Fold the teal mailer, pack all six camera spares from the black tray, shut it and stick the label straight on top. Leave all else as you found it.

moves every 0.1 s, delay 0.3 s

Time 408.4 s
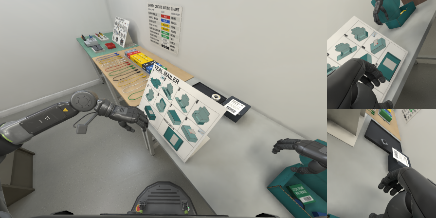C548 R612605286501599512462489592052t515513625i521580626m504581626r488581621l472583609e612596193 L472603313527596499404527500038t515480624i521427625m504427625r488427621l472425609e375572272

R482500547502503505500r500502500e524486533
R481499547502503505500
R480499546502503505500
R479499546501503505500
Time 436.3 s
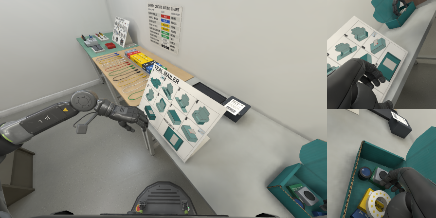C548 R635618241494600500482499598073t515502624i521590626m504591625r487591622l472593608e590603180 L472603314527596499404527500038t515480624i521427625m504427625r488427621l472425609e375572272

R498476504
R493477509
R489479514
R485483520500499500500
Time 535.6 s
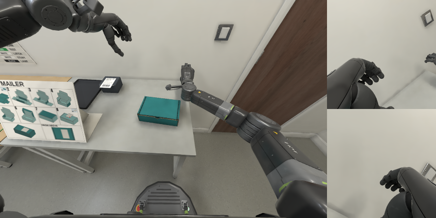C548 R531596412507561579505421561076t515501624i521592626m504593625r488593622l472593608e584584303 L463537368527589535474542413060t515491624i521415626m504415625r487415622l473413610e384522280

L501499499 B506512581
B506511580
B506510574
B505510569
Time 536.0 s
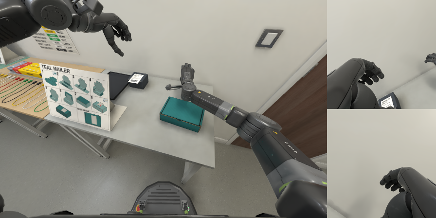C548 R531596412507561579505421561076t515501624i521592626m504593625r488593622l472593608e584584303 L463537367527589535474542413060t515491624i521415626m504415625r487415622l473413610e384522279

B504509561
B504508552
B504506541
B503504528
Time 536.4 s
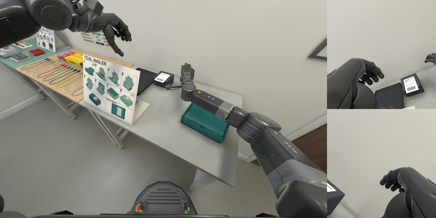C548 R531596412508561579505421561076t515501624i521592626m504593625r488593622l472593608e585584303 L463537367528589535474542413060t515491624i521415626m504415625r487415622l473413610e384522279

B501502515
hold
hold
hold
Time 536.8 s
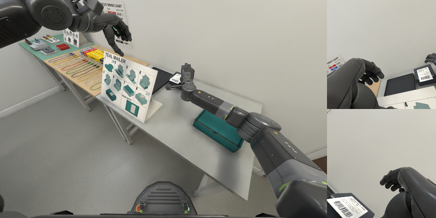C548 R531596412508561579504421561076t515501624i521592626m504593625r488593622l472593608e586584303 L463537368528589535474542413060t515491624i521415626m504415625r487415622l473413610e385522280

hold
hold
R497503502 L501499499
R493508505501500500500
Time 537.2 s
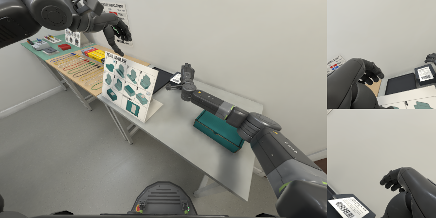C548 R531596412507561579505420560076t515501624i521592626m504593625r488593622l472593608e584584304 L463537368527589535474542413060t515491624i521415626m504415625r487415622l473413610e384522280

R489513507
R487515507501501500500
R488515507501501500500
R488515506
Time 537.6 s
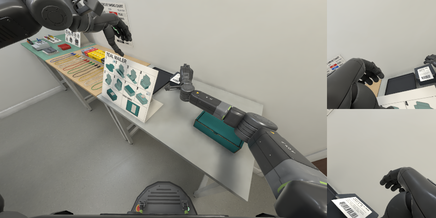C548 R529599414508560579505420560076t515501624i521592626m504593625r488593622l472593608e582585304 L463537368527589535474542413060t515491624i521415626m504415625r487415622l473413610e384522280

R490515506
R491515505
R494514504
R496512503t500502500i500498500m500497500r500498500l500499500
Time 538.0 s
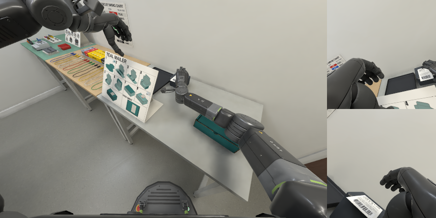C548 R524605417508560580505420559076t515501624i521592626m504593625r488593622l472593608e575587305 L463537368527589535474542413060t515491624i521415626m504415625r487415622l473413610e384522280

R498508503t500504500i500499500m500499500
R500505503t500512500i500495500m500497500r500494500l500497501
R500503503t500504500i500497500m500496500r500496500l499499500
R501503503t500504500i500496500m500495500r500495500l499498500
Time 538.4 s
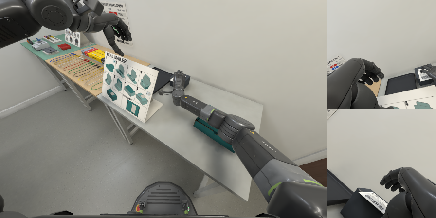C548 R522611419508559580505420559074t515502624i521591626m504591625r488592622l473590609e568589305 L463537368527589535474542413060t515491624i521415626m504415625r487415622l473413610e384522280

R502502502t500502500i500496500m500495500r500495500l499499499
R502501501m500495500l499501499
R501499500t500500499i501500500m500499500l499502498
Rt500508500i500497500m500498500
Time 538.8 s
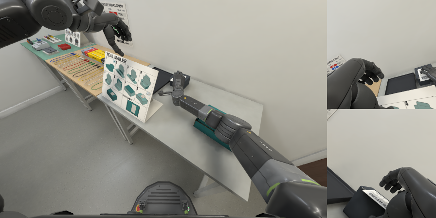C548 R521613421508560580505420559063t515509624i520587626m504587625r488586622l473584611e566589306 L463537368527589535474542413060t515491624i521415626m504415625r487415622l473413610e384522280

Rt500501500i500498500l499505498
Rt500504500m500498500l500501499
Rt500497500m500499500l500499500
Rt500505500i500495500m500495500r500495500l500493500
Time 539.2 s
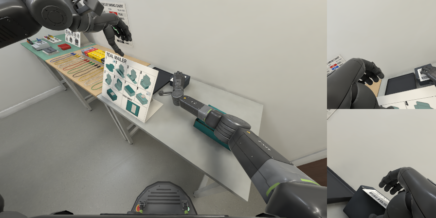C548 R521613421508560580505420559055t515514624i521584626m504584625r488583622l473585609e565589306 L463537368527589535474542413060t515491624i521415626m504415625r487415622l473413610e384522280

Rt500510500i500489500m500489500r500489500l500489500
Rt500511500i500488500m500488500r500488500l500487500
Rt500510500i500487500m500488500r500488500l500487500
Rt500509500i500488500m500489500r500488500l500489500
Rt500505500i500493500m500495500r500495500l500495500
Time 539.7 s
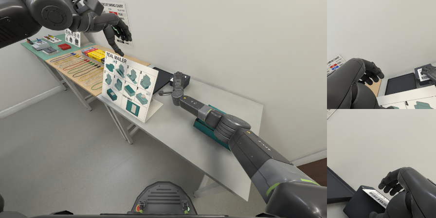C548 R521613421508560580505420559040t515521624i521575626m504575625r488576622l473577609e565589306 L463537368527589535474542413060t515491624i521415626m504415625r487415622l473413610e384522280

Rt500503500i500496500m500495500r500495500l500497500
Rt500500499i500498500m500499500
Rt500505499i500496499m500497499
Rt499500500i500499500m500499500
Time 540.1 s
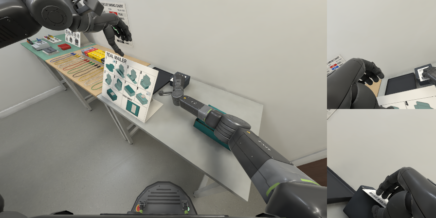C548 R521613421508560580505420559019t515530624i521563626m504564626r488564622l473565609e565589306 L463537368527589535474542413060t515491624i521415626m504415625r487415622l473413610e384522280

Rt500503499i500497499m500498499r500494500l500493500
Rt500500501i500498500m500498500r500497500l500498500
Rt500503501i500495500m500495500r500494500l500495500
Rr500494500l500495500
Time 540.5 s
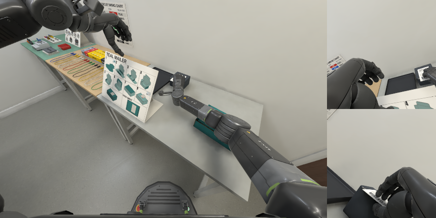C548 R521613421508560580505420559014t515532624i521560625m504561625r488561622l473564609e565589306 L463537368527589535474542413060t515491624i521415626m504415625r487415622l473413610e384522280

Rt500505500i500495500m500495500l500495500
Rt500503500i500499500m500499500r500496499l500495500
Rt501506498i500497499m500499499r500498499
R501500500t501509497i500495498m500499499r500498499
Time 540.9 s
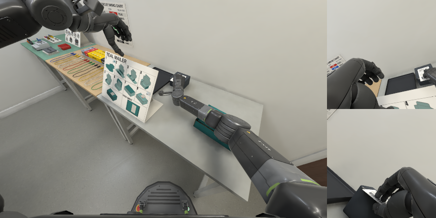C548 R521613421508559580505420559007t515534625i521556626m504557626r488553622l472556609e565589306 L463537368527589535474542413060t515491624i521415626m504415625r487415622l473413610e384522280

Rt501511496i500492497m500497499
Rm500497499
Ri499491497m500497499r500498499l500499500
hold
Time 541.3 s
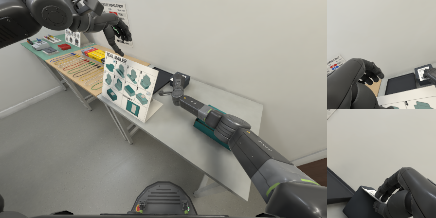C548 R521613421508559580505419559002t515539623i521556626m504556625r488552622l472553609e565589306 L463537368527589535474542413060t515491624i521415626m504415625r487415622l473413610e384522280

Rt500506498
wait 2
R501499499
R501497499
R502494500
R502491501
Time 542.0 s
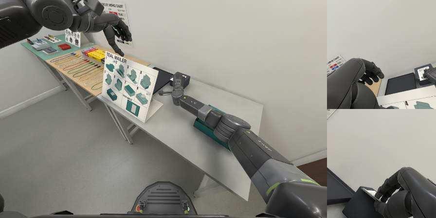C548 R521613421508559580505419559001t515539623i521555626m504555625r487551621l472552609e565589306 L463537368527589535474542413060t515491624i521415626m504415625r487415622l473413610e384522280

R503487501i500492497l500499500e503492504
R503486502
R503484502
R504485502
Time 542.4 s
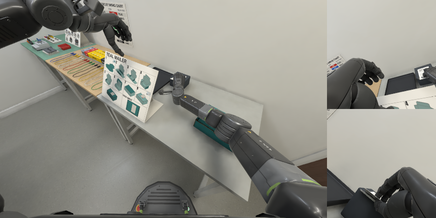C548 R522611422508559580505420559000t515540623i521554625m504553624r488550621l472552609e566588307 L463537368527589535474542413060t515491624i521415626m504415625r487415622l473413610e384522280

R504485502
R503488501
R502492500
Rt501505499m500498499
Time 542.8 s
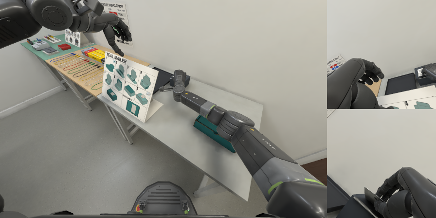C548 R523606423508559580505420559000t515540623i521552625m504553624r488550621l473551609e567586307 L463537368527589535474542413060t515491624i521415626m504415625r487415622l473413610e384522280

hold
hold
Rm500497499
R500499499
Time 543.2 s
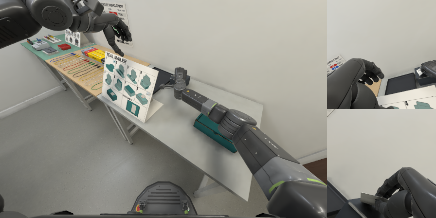C548 R523603423508560580505420559000t515541623i521551625m504554624r488550621l473551609e568584308 L463537368527589535474542413060t515491624i521415626m504415625r487415622l473413610e384522280

hold
R500499499
hold
hold
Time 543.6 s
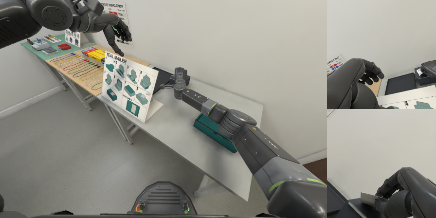C548 R523603423508560580505420559000t515540623i521551625m504553624r488550621l473551609e568584308 L463537368527589535474542413060t515491624i521415626m504415625r487415622l473413610e384522280

R502492501
R504485503
R505480502
R505481499t501506498i499494498m501497498l500499500
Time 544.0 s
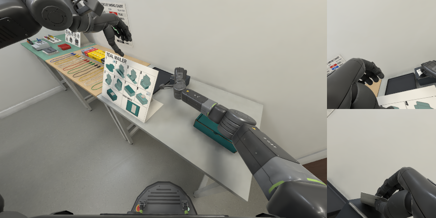C548 R523603423508560580505420559000t515540623i521551625m504553624r488550621l473551609e568584308 L463537368527589535474542413060t515491624i521415626m504415625r487415622l473413610e384522280

R505482496
R507482494
R509484492e516494499
R510485489e518494498
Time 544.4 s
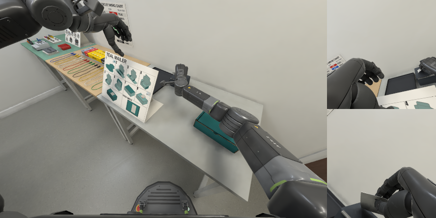C548 R524597424508560580505420559000t515540623i521551625m504553624r488550621l473551609e569582309 L463537368527589535474542413060t515491624i521415626m504415625r487415622l473413610e384522280

R510487486e520496496
R510487483
R509490483
R508491485
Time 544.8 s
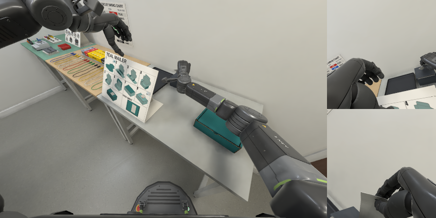C548 R527590421508559580505420559000t515540623i521551625m504553624r488550621l473551609e577580308 L463537368527589535474542413060t515491624i521415626m504415625r487415622l473413610e384522280

R505494491
hold
hold
hold
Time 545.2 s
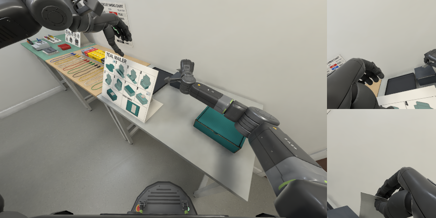C548 R530587415508559580505420559000t515540623i520551625m504553624r488550621l473551609e583580306 L463537368527589535474542413060t515491624i521415626m504415625r487415622l473413610e384522280

hold
hold
B498499493
B495498479
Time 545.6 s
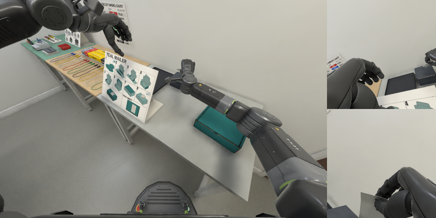C548 R531586415508560580505420559000t515540623i520551625m504553624r488550621l473551609e583580306 L463537368527589535474542413060t515491624i521415626m504415625r487415622l473413610e384522280

R502499498t502506498m500496498 B492496463
B490495450
B487494439
B484493431
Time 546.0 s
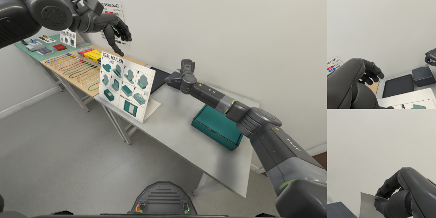C548 R531586415508560580505420559000t515540623i520551625m504553624r488550621l473551609e584580305 L463537367528589535474542413060t515491624i521415626m504415625r487415622l473413610e385522279

B483492426
B483492423
B484493426
B485494431
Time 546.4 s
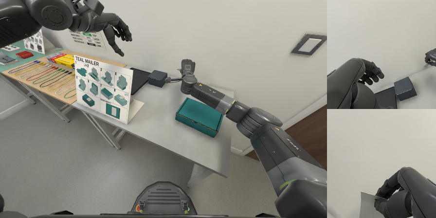C548 R531587415508560580505420559000t515540623i520551625m504552624r488550621l473551609e584580305 L463537367527589535474542413060t515491624i521415626m504415625r487415622l473413610e384522279

B487494439
B489495450
B492496463
B495498478
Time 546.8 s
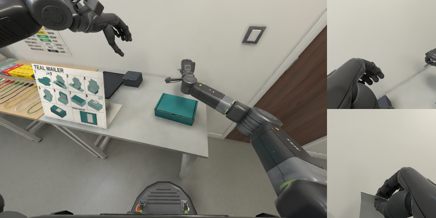C548 R530587415508560580505420559000t515540623i520551625m504552624r488550621l473551609e583580306 L463537368527589535474542413060t515491624i521415626m504415625r487415622l473413610e384522280

hold
hold
hold
hold
